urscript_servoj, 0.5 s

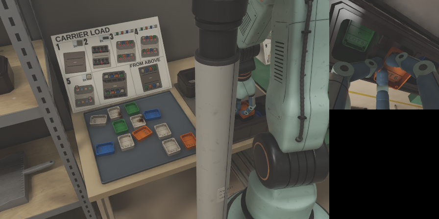R joints 15 6 136 -12 29 86, 298 -120 93, 0 -14 -99, -2 -99 14, 8, tips 0 -9 145, 13 4 147, -13 4 146. Torso joints 280. Base. Camera -282 371 744, 70 -26 -67, -37 -93 -2
servoj([0.2699, 0.1102, 2.3705, -0.2046, 0.5064, 1.5001])
rq_move(240)
set_thumb([0.000, -0.009, 0.145])
set_index([0.013, 0.004, 0.147])
set_middle([-0.013, 0.004, 0.146])
set_torso([0.280])
set_base([0.000, 0.000, 0.0000])

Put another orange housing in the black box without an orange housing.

servoj([0.2637, 0.1741, 2.3841, -0.2420, 0.4319, 1.5472])
rq_move(255)
set_thumb([0.000, 0.000, 0.140])
set_index([-0.006, -0.003, 0.136])
set_middle([0.006, -0.003, 0.135])
